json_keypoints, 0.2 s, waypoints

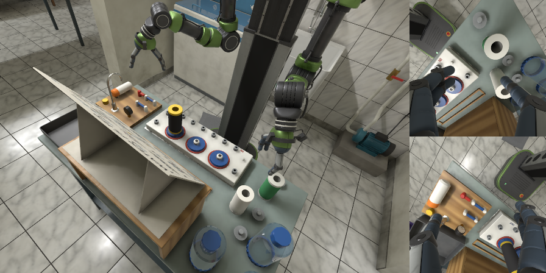R 319 -420 202, 0 0 -100, -61 79 0, 126, tips 0 -75 145, 12 74 146, -12 74 146. L 485 251 194, 0 -1 -100, 82 57 -1, 82, tips 0 51 145, 12 -49 146, -12 -49 146. Base. Camera 971 207 750, -60 -25 -76, -51 85 12
{"right": {"points": [319.4, -419.6, 322.4, 363.8, -477.3, 202.3, 274.2, -361.8, 202.6], "thumb": [0.0, -75.2, 145.2], "index": [11.5, 73.8, 146.2], "middle": [-11.5, 73.8, 146.2]}, "left": {"points": [485.4, 251.9, 314.4, 527.1, 279.7, 194.0, 443.0, 221.4, 194.9], "thumb": [0.0, 50.6, 145.1], "index": [11.5, -48.7, 146.2], "middle": [-11.5, -48.8, 146.3]}, "base": [0.0, 0.0, 0.000]}

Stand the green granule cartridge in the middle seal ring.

{"right": {"points": [319.8, -419.8, 322.4, 364.2, -477.5, 202.3, 274.6, -362.1, 202.6], "index": [11.5, 72.7, 146.3], "middle": [-11.5, 72.7, 146.4]}, "left": {"points": [487.0, 316.2, 289.5, 529.4, 345.1, 169.3, 444.7, 286.3, 169.6], "thumb": [0.0, 50.9, 145.1], "index": [11.5, -49.0, 146.2], "middle": [-11.5, -49.2, 146.3]}, "base": [0.3, 0.0, 0.000]}
